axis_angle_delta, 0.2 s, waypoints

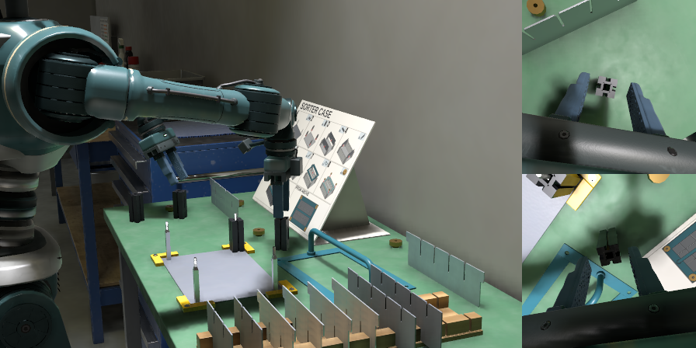R 535 -27 91, 0 0 -100, 68 73 0, 46. L 439 321 105, 32 -34 -88, -74 -67 -1, 46. Base. Camera -229 -1357 529, 46 86 -23, 88 -48 -3

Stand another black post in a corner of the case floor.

right position: 0.0 0.0 -2.0; rotation: 0.33 -0.95 0.00 0.5; gripper: 4.0
left position: 0.0 0.0 0.0
base: 0.0 0.0 0.0
